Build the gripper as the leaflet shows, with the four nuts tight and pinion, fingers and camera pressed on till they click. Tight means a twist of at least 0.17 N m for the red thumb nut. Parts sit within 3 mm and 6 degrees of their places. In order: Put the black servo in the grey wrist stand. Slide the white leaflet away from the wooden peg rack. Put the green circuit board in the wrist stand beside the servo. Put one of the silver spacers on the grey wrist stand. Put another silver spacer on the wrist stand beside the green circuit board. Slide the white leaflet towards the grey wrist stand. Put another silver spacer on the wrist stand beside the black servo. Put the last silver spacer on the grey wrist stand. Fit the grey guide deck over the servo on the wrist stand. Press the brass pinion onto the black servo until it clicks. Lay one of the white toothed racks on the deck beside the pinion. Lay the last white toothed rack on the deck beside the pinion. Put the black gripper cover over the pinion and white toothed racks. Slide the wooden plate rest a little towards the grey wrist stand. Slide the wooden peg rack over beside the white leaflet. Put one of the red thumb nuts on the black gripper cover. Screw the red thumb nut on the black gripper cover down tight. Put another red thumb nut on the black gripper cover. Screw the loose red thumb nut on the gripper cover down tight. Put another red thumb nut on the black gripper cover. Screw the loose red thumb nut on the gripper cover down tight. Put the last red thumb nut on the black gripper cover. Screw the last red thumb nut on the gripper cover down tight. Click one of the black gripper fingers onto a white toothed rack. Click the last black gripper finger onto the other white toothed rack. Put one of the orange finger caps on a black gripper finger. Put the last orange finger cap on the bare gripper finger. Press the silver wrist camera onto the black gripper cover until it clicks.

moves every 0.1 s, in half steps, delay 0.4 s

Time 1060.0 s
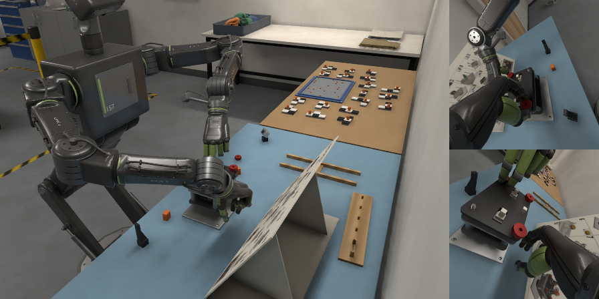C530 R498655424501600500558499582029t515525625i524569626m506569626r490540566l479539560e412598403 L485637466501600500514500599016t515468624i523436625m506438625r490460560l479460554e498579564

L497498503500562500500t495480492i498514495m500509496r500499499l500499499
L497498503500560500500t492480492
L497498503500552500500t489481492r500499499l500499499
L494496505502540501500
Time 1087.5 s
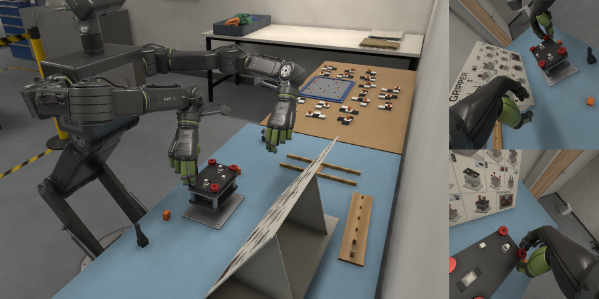C530 R471636441500600500495500400029t515524625i524569625m507569625r490540566l479538558e421566414 L533630474501600500538500593029t515475624i523431625m507430626r490460566l478461560e498584553

R496498499500400500500
R496498499502400501500
R496498499503402499500
R498498499501406498500e428516469
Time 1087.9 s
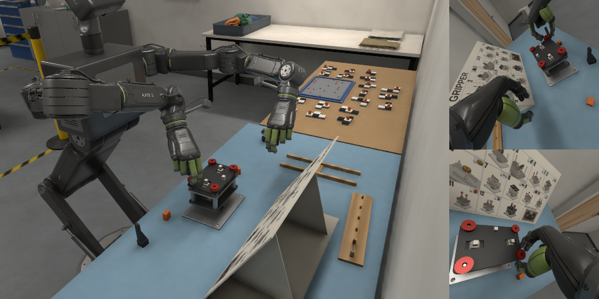C530 R470635441500600500560500420029t515524625i524569625m507569625r490540566l479539559e407564403 L533630474501600499538500593029t515475624i523431625m507430626r490460566l478461560e498584553

R498500499500416500500
R500498500502428501500
R500498500503434499500
R501498498503436499500
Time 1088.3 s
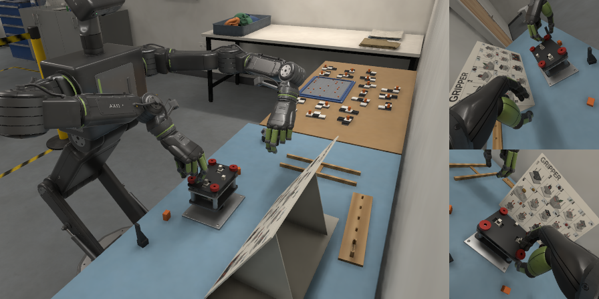C530 R470635441500600500598500482029t515524625i524569625m507569625r490540566l479539559e390568393 L533630474501600500538500593029t515475624i523431625m507430626r490460566l478461560e498584553

R500496500501436498500
R499498502501434498500e511558493
R499500502500426500500e523584495
R498502499500414500500e542580505
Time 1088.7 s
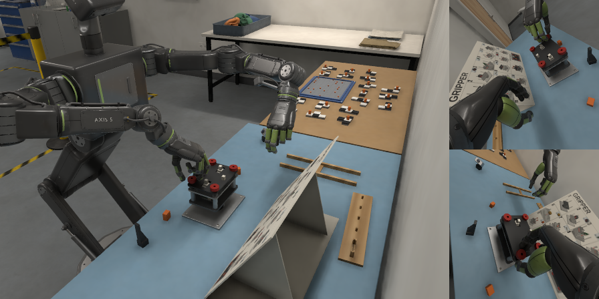C530 R470635441500600500593500536029t515524625i524569625m507569625r490540566l479539559e385570392 L533630474501600500538500593029t515475624i523431625m507430626r490460566l478461560e498584553

R500504500500414500500t500506500i500496500m500495500
R499506502500426500500
R499504504498448499500t500506500i500496500m500494500
R499502502498476499500t500505500i500495500m500499500
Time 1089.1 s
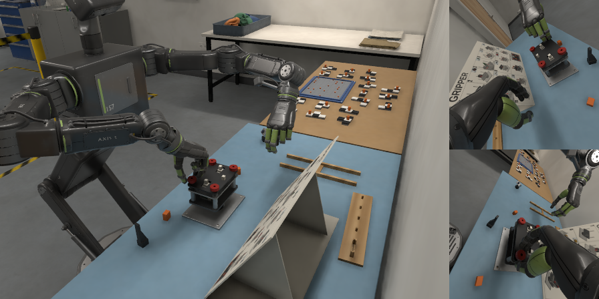C530 R470635440500600500562500579029t515524625i524569625m507569625r490540566l479539559e390585391 L533630474501600500538500593029t515475624i523431625m507430626r490460566l478461560e498584553

Rt500500499
Rt500500499i500495500
R497500501500512500500t500507498i500499499m499496498
R497500501500534500500t501513497i499497498m499493497r500500497l500500498
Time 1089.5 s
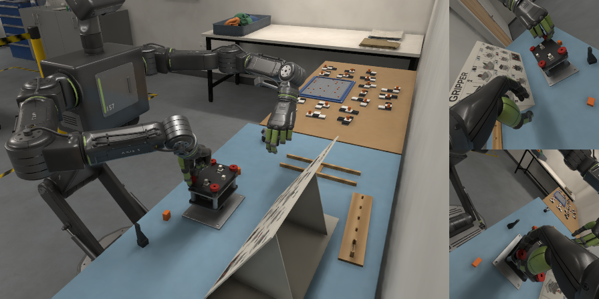C530 R470636440501600500519500598021t515529625i524565625m507564626r490540566l479539559e398588394 L533630474501600500538500593029t515475624i523431625m507430626r490460566l478461560e498584553

R498500499500558500500m499494498l501500497e457486482
R497498501498578499500i499496499m500495499r500500497
R497498503498588499500r500500497l501501497e454460487
R497498503501582498500t502512497i499494499m500493498r500500497
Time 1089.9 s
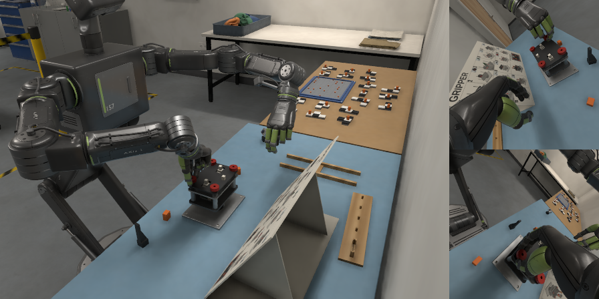C530 R470637440500600500525500597019t515529624i524563625m506564625r490540566l479539559e395588393 L533630474501600500538500593029t515475624i523431625m507430626r490460566l478461560e498584553

R497498501503576499500t502513496i499493498l500500498
R499498504502574501500t503514496m500492497r500500497l500500498e490490497
R497500503500574500500l500500498
R499500504500576500500r500501497l500501498
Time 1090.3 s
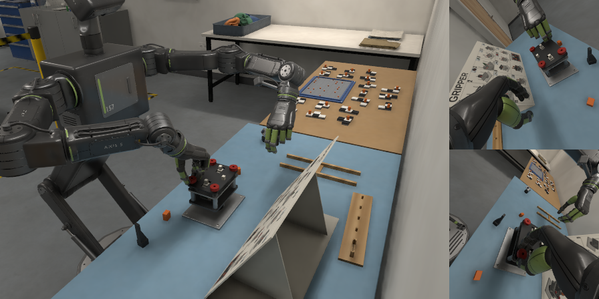C530 R470637440501600499574500567017t514531624i524563625m506564626r490540562l479540556e385581390 L533630474501600500538500592029t515475624i523431625m507430626r490460566l478461560e498584553

R499498504500584500500l500501498
R499498504500592500500
R499500504499598502500r500501499l500501499
R499498504499600502500
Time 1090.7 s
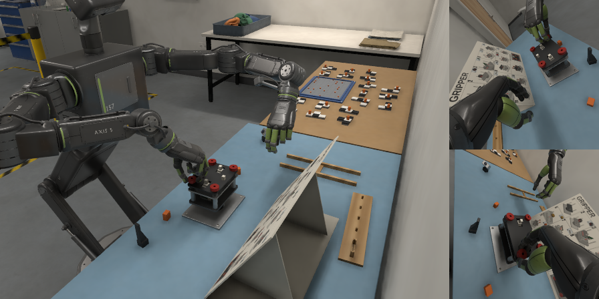C530 R470637441501600500598499518017t514532624i524563625m506564626r490540559l479540553e386579390 L533630474501600500538500592029t515475624i523431625m507430626r490460566l478461560e498584553

R499498502499602502500e596498549
R499500502499602502500r499501499e592494554
R499500504499602502500e585464562
R499500504499602504500e578436573
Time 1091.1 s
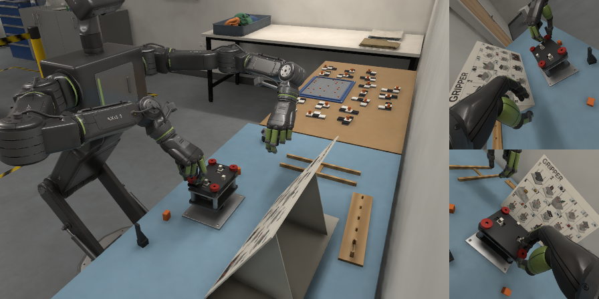C530 R470637441501600501587500450017t514531624i524563625m506564626r490541557l478541551e401580396 L533630474501600500538500593029t515475624i523431625m507430626r490460566l478461560e498584553

R497498501499588504500e558432569
R497498501499570502500e540442559
R497498501499544502500e523464539
hold
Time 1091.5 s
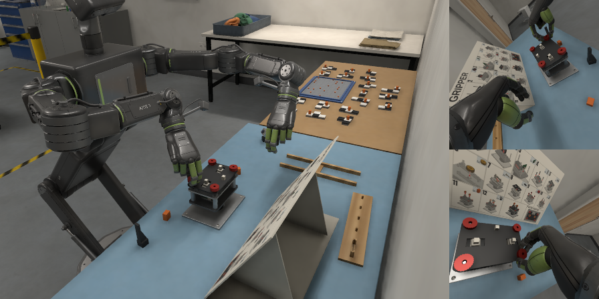C530 R471637441502600501528501404017t515531624i524563625m506564625r490542556l478542551e418572409 L533630474501600500538500592029t515475624i523431625m507430626r490460566l478461560e498584553

hold
hold
Rt503512496r500501500
R497498501500502500500t501506499i499497499m500497499
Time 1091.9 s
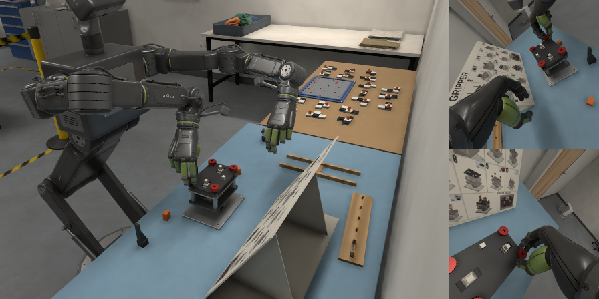C530 R471637441501600500485500401017t515531624i524563625m506564625r490542556l478542551e423564417 L533630475501600500538500593029t515475624i523431625m507430626r490460566l478461560e498584553

Rt500499500i500501500m500501500r500499500
Rt500497500i500503500m500503500r500499500
Rt500496500i500504500m500504500
Rt500496500i500504500m500504500
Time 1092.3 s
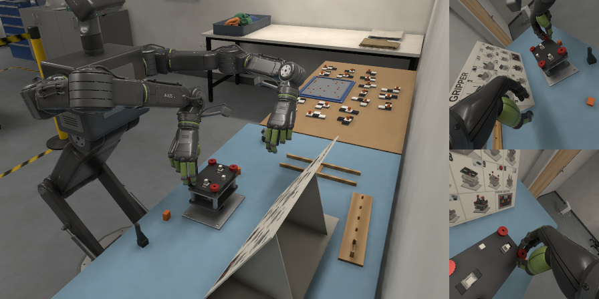C530 R471637441501600500485500401017t515531624i524563625m506564625r490543556l478542551e423564417 L533630474501600500538500593029t515475624i523431625m507430626r490460566l478461560e498584553

hold
Rt500498500i500501500r500500503l500499501
Rt500498500r500499504l501498505
R498496499r500499507l500499504
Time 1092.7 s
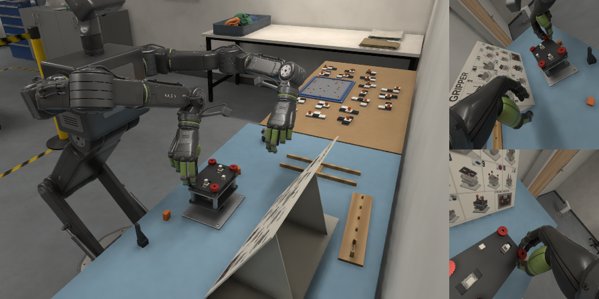C530 R471637441501600500484500401024t515528624i524567625m506567626r490542556l478542551e423564417 L533630474501600500538500593029t515475624i523431625m507430626r490460566l478461560e498584553

R498496499500498500500l500499503
R497494501500482500500r500499504l500500502
R496492501500460500500r500500502
R496492499500436500500r500500502l501500502
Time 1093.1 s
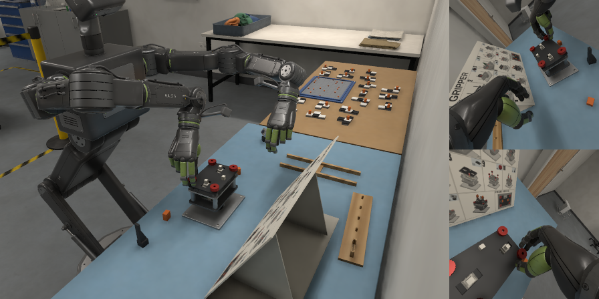C530 R471637441501600500484500401028t515525624i524569625m506569626r490541559l478540554e423564417 L533630474501600500538500593029t515475624i523431625m507430626r490460566l478461560e498584553

R496494499501414498500r500500502e448482458
R496494499501402498500l500500502
R496496499500400500500l500500502
R496498499500400500500e419508445
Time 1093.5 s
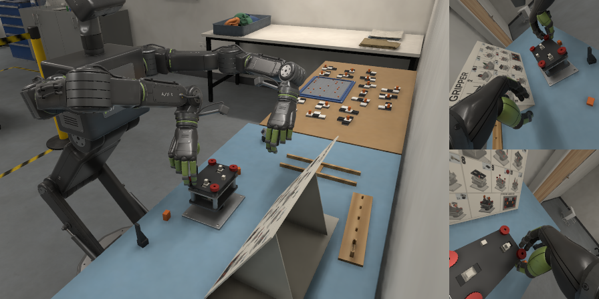C530 R471636441500600500505500400029t515525624i524569625m506569626r490540564l478540557e419562413 L533630475501600500538500593029t515475624i523431625m507430626r490460566l478461560e498584553

R496498499500400500500
R496498501500400500500e417514457
R496500499500402500500
R498498499503414499500e447500483
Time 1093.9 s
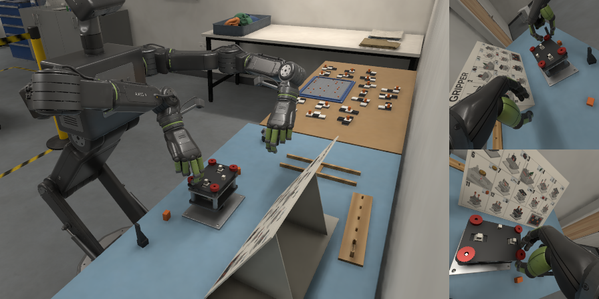C530 R470635441500600500571500430029t515525624i524568625m506569626r490540566l478540559e403561402 L533630474501600500538500593029t515475624i523431625m507430626r490460566l478461560e498584553

R498498499503428499500
R500496500503438499500
R503496499502442501500
R502498501500440500500e498546485
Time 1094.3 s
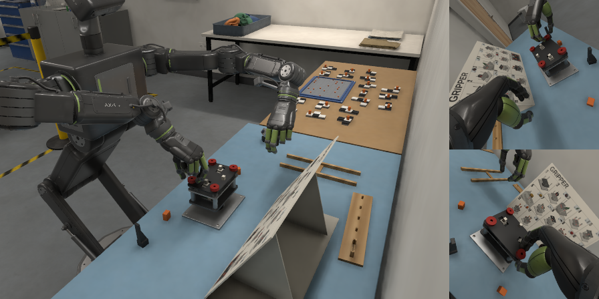C530 R470635441500600499600500496029t515525624i524568625m506569626r490540566l478540559e388563395 L533630474501600500538500593029t515475624i523431625m507430626r490460566l478461560e498584553

R499498502501438498500e502574482
R498500499501436498500e509582486
R498500499500424500500e530584497
R498502499498412499500t500504500i500497500m500496500
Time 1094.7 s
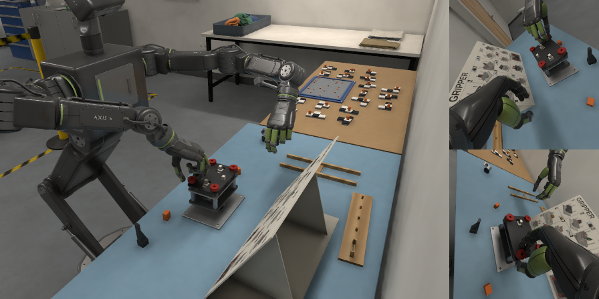C530 R470635441500600500590500543029t515525624i524568625m506569626r490540566l478540559e386567393 L533630474501600500538500593029t515475624i523431625m507430626r490460566l478461560e498584553

R499506502500418500500t500505500i500496500m500494500
R501504503501434498500i500496500
R499504502500462500500t500504500i499495500m500494499
R497502501498486499500t500504500i499495500m500499499
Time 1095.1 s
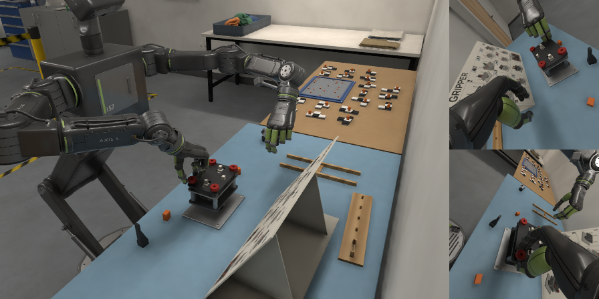C530 R470635440500600500556500583029t515525624i524568625m506569626r490540566l478540559e391583392 L533630474501600500538500593029t515475624i523431625m507430626r490460566l478461560e498584553

Rt500499500i500495500
R497500501500502500500t500504499i500499499m500497499r500500499
R497500501500520500500t501510497i499497498m500494498r500500497l501500498
R498500499500542500500t501511497
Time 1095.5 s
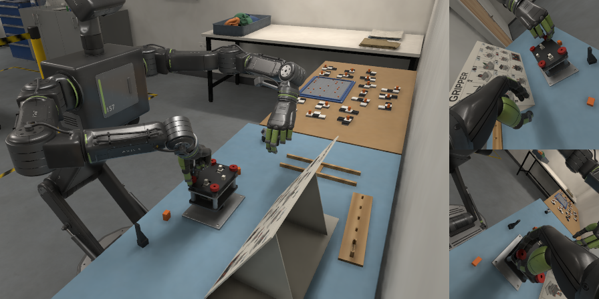C530 R471637440501600501519499598019t515529625i524564625m506563626r490540566l478540559e398586394 L533630474501600500538500593029t515475624i523431625m507430626r490460566l478461560e498584553

R498498499500564500500t502511497i499497499r500500497l501500497
R497498501500580500500r500500497e450470484
R497498501500582500500t502511497i499495499m499493498l500500498
R497498501500574500500t502512497i499494499r500500497l500500498e470462495
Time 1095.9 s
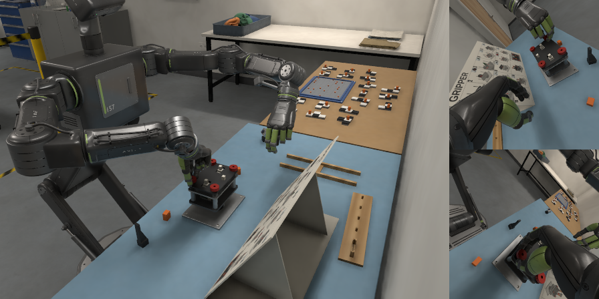C530 R470637440501600500529500596018t514530624i524562625m507563625r490540565l479540558e394586393 L533630474501600500538500593029t515475624i523431625m507430626r490460566l478461560e498584553

R497498503500570500500t502513496i499493498m499492497r500500497l500500498
R497498503500568500500t501513496l500501498e492488500
R497500503500570500500r500501497l500501498
R497498503500574500500l500501498
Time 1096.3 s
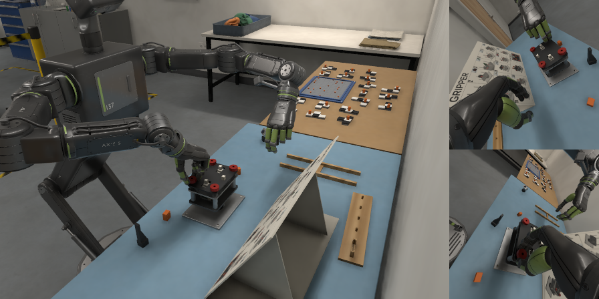C530 R470637440500600500576500565017t515531624i524563625m506563625r490540561l479540556e386579390 L533630474501600500538500593029t515475624i523431625m507430626r490460566l478461560e498584553

R497498503500580500500
R499498504500586500500
R499498504499594502500r500501499l500501499
R499498502499600502500
